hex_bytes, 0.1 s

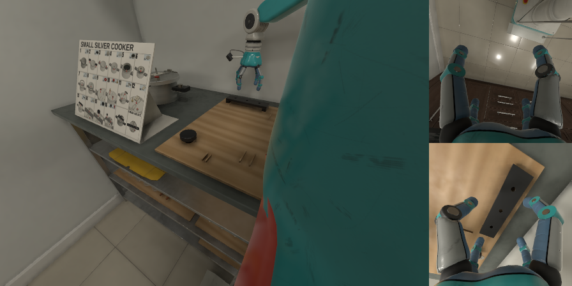R 148 187 658, 0 100 0, 76 0 65, 98, tips 0 -56 123, 56 0 123, 0 56 124, -55 0 123. L -344 141 -231, 0 100 0, 87 0 50, 126, tips 0 73 123, 73 0 123, 0 -73 123, -73 0 123. Base. Head -60 38. Camera 292, 0 62 79, 100 0 0

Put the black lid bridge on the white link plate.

7FC8108298007FB8E2386800800800800800800800800800800800800800800800800800800000800800800800800800800800800800800800800800800800800
